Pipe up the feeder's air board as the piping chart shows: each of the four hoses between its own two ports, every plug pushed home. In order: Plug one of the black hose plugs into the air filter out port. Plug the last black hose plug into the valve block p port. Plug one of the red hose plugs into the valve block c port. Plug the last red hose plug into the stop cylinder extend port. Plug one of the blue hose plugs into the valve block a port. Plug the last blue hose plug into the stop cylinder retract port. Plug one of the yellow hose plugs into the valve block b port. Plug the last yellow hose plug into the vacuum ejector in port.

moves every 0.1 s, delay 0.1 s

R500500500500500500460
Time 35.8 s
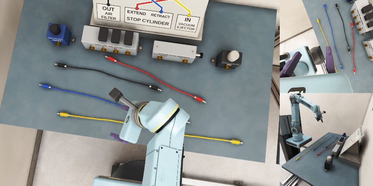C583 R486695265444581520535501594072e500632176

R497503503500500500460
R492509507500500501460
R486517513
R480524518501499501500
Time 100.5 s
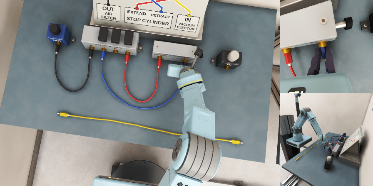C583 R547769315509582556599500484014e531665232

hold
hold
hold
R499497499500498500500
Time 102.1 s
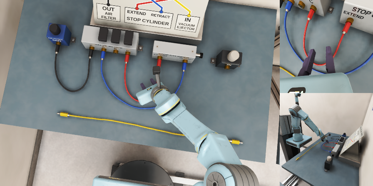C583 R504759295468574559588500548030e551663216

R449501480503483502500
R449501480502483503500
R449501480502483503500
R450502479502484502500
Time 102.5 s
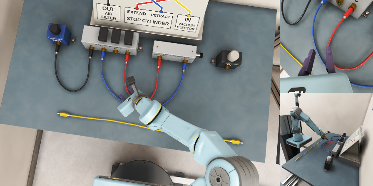C583 R482760287451571551573500569030e552668221

R450502479502484502500
R450502480502484503500
R450502480502484503500
R450503479502483503500
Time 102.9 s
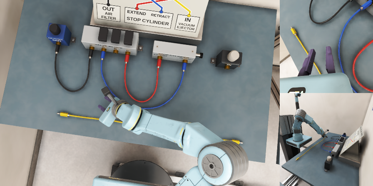C583 R460761279438567540554500584030e547673230

R449504479501483503500
R453506482501483504500
R457508484501484504500
R466509487501486503500
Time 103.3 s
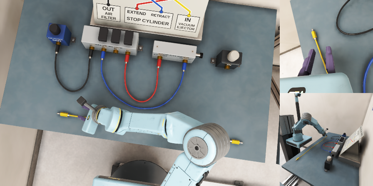C583 R438763271427563525532500595030e539681242

R473509491500489502500
R483508495500492502500
R491507498500494501500
R496505499
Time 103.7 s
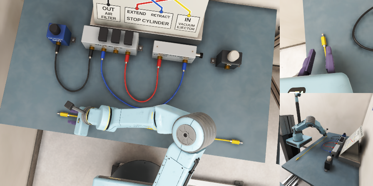C583 R430767268422561514518500598030e535687248

R498502500500499500500
R499501501
hold
hold
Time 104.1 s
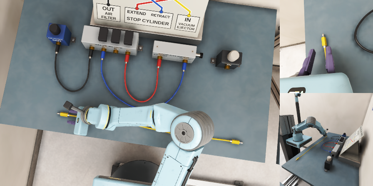C583 R429768268422561514518500598030e534688248

hold
R494503501
R487507502
R484511503
R485513504500500501500
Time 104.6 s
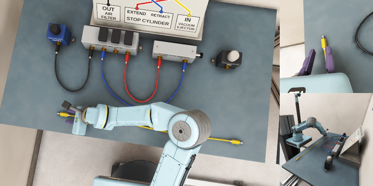C583 R426770269422561514517500598030e530690251

R487512503
R491510502
R494507501
R497506501
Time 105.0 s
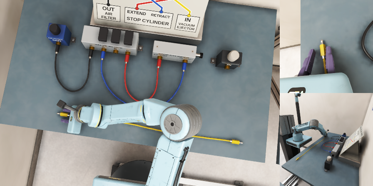C583 R421775270422561514517500598030e527696255

hold
R499501500
hold
hold
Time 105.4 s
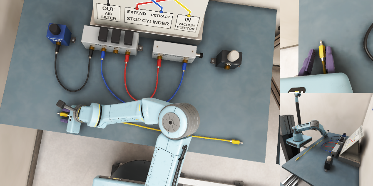C583 R420776270422561514517500598030e526697255

hold
R500500500500500500470
hold
hold
hold
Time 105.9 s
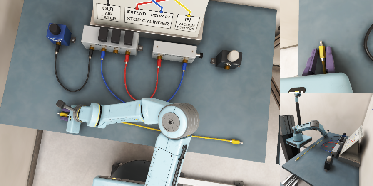C583 R420776270422561514517500598015e526697255

hold
hold
hold
hold
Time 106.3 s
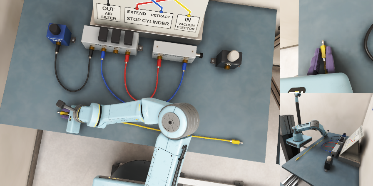C583 R420776270422561514517500598014e526697255

R501496500500502500500e498491497
R502488501500505500500e498484494
R505481503500509500500e502480491
R509477508500513500500e505478488
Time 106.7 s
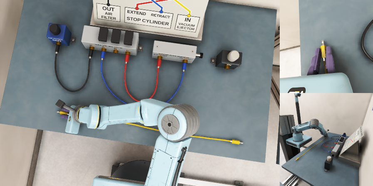C583 R421771271423561520525500597014e526691253

R513478511500516500500e506478487
R518481515500518499500e508480487
R521486518500518499500e508485489
R523490521500519500500e508488490
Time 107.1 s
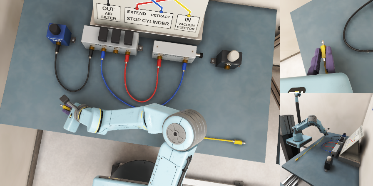C583 R429763277431561539549500587014e529683247

R524493521500519500500e506490491
R525494522501519500500e505491492
R525495522501519500500
R525497522500519500500
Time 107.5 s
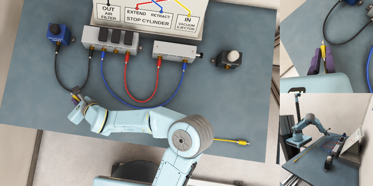C583 R439760287445561557572500570014e532679244

R526499522500519500500
R526500522500519500500
R526500522500518500500
R525501522500518500500
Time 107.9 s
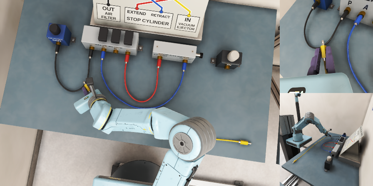C583 R451760296463561570588501547014e532677242

R526503523500519500500
R526505524500519499500
R526506523500519499500
R525506522500519500500
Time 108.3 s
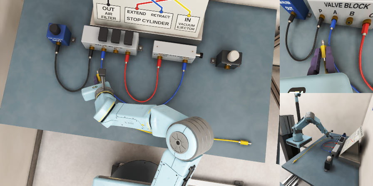C583 R463762306484561578598500520014e529677244

R524507522500518500500
R521509521500517500500e493509509
R516509519500515500500
R512509517500512500500
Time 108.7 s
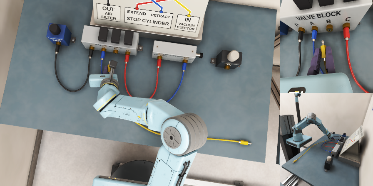C583 R472765315504561579600500494014e526680247

R507507513500509500500
R504506509500506500500
R501504505500503500500
R501502502
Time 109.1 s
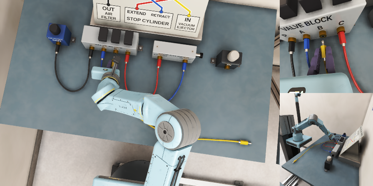C583 R474768319512561578599500485014e523683249

R501500501500501500500
hold
hold
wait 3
R501501504
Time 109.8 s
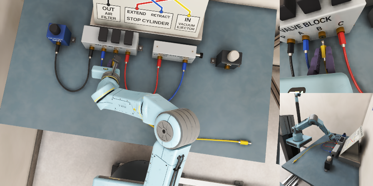C583 R475768320513561578599500484014e523683250

R501501507499499500500
R501501507
R501500505
R501500505
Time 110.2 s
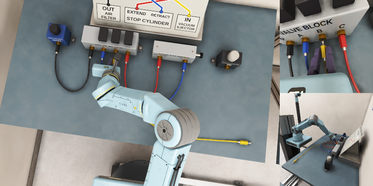C583 R475768322512562578599500485014e523684250

R501500506
R501500508
R502500511
R502500513
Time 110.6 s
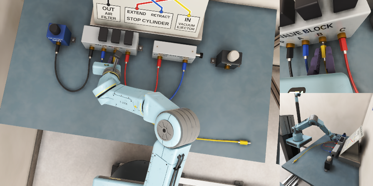C583 R476768325512562578599500485014e523684250

R502500513
R502500513e502507503
R501500511
hold
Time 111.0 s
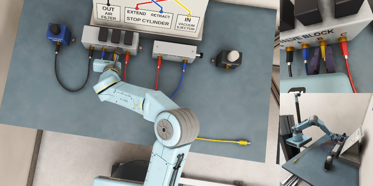C583 R476769326512563577599500485014e523686251

R501500509
R501500504
R500500499
R500500498
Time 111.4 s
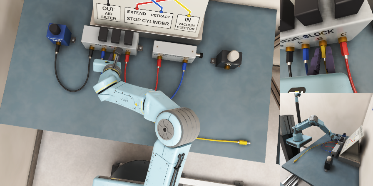C583 R476769326512562577599500485014e523685251

hold
hold
R500500498500500500516
hold
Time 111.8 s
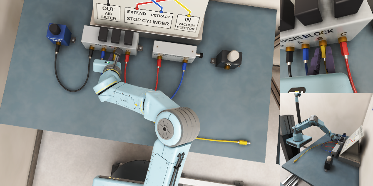C583 R476769326512562578599500485014e523685251

hold
R499499499
hold
hold
R501496498500502500500
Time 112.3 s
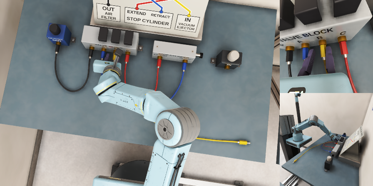C583 R476768326512562578599500485030e523685251

R504490494499504500500
R511484488498508500500
R522482481496513501500
R531485474495516501500e505474481
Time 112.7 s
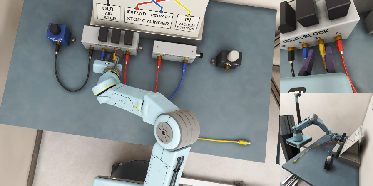C583 R479763322519563575597500476030e522677246

R539489469495517501500e509476479
R543494467496517502500e511477478
R545498466496517502500e512479478
R547500466496517502500e513481478
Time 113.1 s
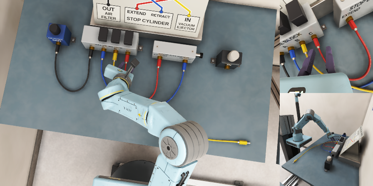C583 R496759308534569564588501452030e527667236

R546501467496516502500e513483479
R545502467496515502500e513485479
R545502467497515502500e514487478
R545501467497515502500e514488478
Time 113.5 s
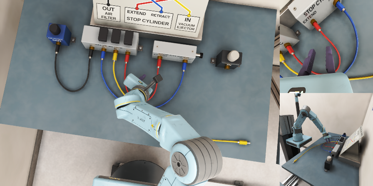C583 R516759293545573551575500433030e533660227

R545501467498515502500e513488478
R544501467498515501500e513489478
R544501467498514501500e513491478
R544501468499514501500e513492479
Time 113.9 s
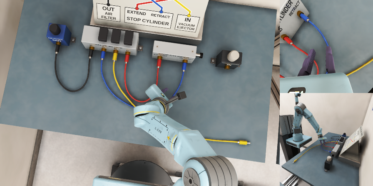C583 R535760278553576538558500418030e539655217

R544502468500514500500e513493480
R543502468500514500500e512494480
R544502467500514500500e512495480
R544502467500514500500e513497481
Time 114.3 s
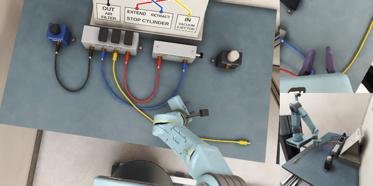C583 R554760263559576526539501408030e544653208

R544502467500514499500e513498481
R545503467500515499500e514500483
R544504468500515499500e515502485
R543506470500515499500e516504487
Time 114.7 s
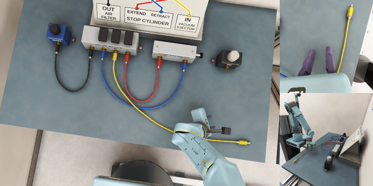C583 R574761249564576512518501402030e550653200

R539507472500514498500e515507491
R534508477500513498500e514508495
R526510483500511499500e513509499
R517510489500509499500e511509502
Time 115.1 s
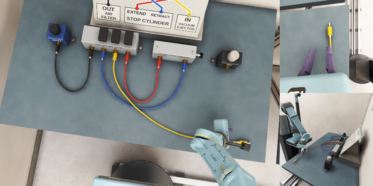C583 R590765237567574499498501400030e557656197

R510507494500506499500
R504505498500503500500
R502503500
hold
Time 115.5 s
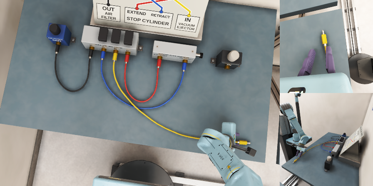C583 R594768234567574493490500401030e559658198

R500500500
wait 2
R507503499
R513506498
R517510497
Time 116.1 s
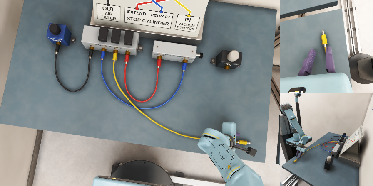C583 R596769234567574494490500401030e561659197

R516511498
R513511498
R509510499e512510498
R505507499
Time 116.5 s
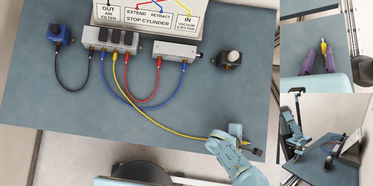C583 R602774233567574493490500401030e566664197

R503505500
R502502500
R501501500
hold
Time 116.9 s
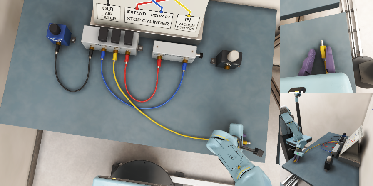C583 R603775233567574494490500401030e567665197

hold
hold
R500500500500500500470
hold
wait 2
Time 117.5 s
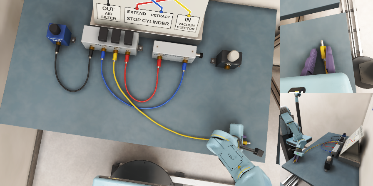C583 R603775233567574494490500400016e567665197

hold
hold
R500496500500498500500
R500488501500495500500
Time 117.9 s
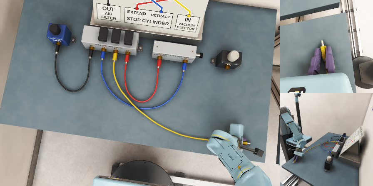C583 R603775233567574494490500400014e567665196

R499481505500492500500
R497478511500487500500
R496478516500484500500
R496482520500483500500
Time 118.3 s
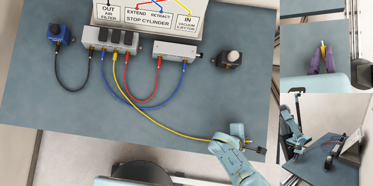C583 R603767236567574504506500400014e562658191

R494486525500482500500e498495491
R494490527500482500500
R494493528500482500500
R492495530500481500500
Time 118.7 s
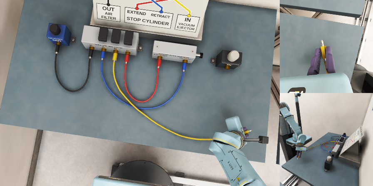C583 R601761247564574522532500405014e561656189

R492496530501481500500
R492497531501482501500
R492499532500482501500
R492499532500482500500e509509502
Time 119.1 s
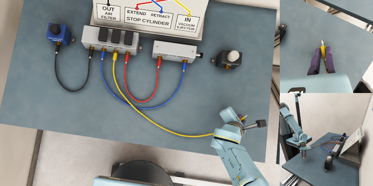C583 R597760261555574539557500418014e563658190

R492500531501482500500
R492502531501482500500
R491503532500481500500
R491504532500481500500
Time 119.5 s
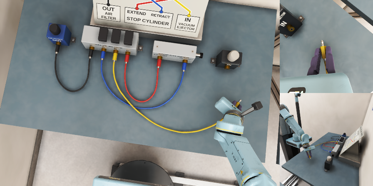C583 R594761275543574552577500437014e567663193

R491505532500481500500
R492507532500482500500
R492508531501483500500
R493508529501484500500
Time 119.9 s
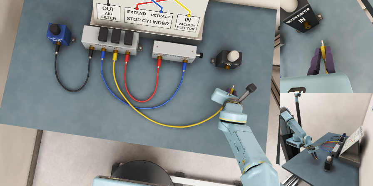C583 R590763289527574562592500461014e569669200

R496508525500486501500
R497508521500488501500
R499507516500491500500
R500505510500495500500
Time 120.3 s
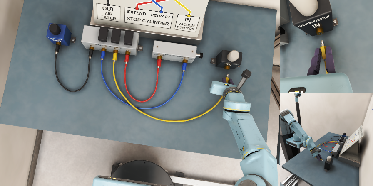C583 R589767299513574566598500480014e569673207

R500503506500497500500
R500502503
hold
hold
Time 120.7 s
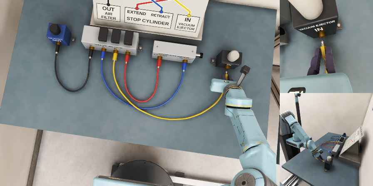C583 R589768302511574566599500484014e569675209

hold
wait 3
R501500501
R502500502
R502500502
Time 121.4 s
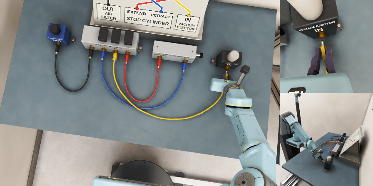C583 R589768302511574566599500484014e569675209

R502500502499501500500
R501500503
R500500504
R501500505
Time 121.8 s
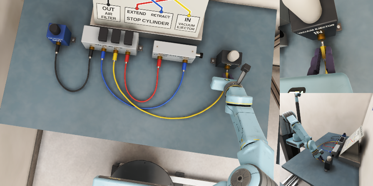C583 R589768303511575566599500483014e567674211

R501500507
R501500509
R502499511
R502500512
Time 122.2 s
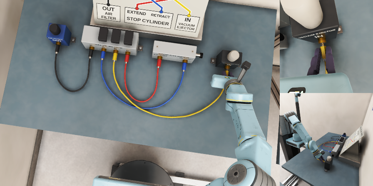C583 R590768306511575565599500483014e565675215

R502500513
R503500513
R502500510
hold
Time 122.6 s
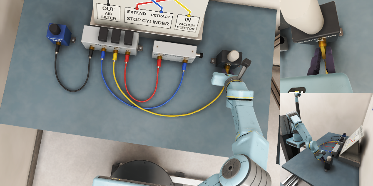C583 R590769307510576565599500483014e563675217

R502500509
R501499504
R500499499
R500499497
hold
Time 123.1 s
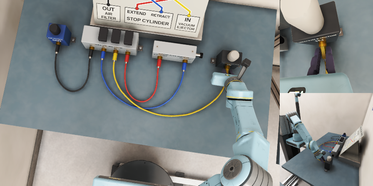C583 R590769307512575565599500483014e565675215

hold
R500499498500500500518
hold
hold
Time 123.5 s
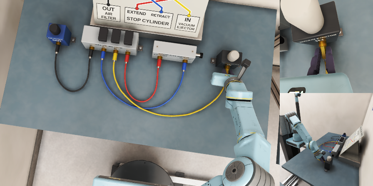C583 R590769307512575566598500483016e565675215

hold
hold
hold
R500499499
R500492497
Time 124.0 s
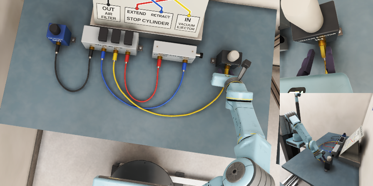C583 R590768307512575566599500483032e565675215

R501483493
R500472486
R499465480
R496462477
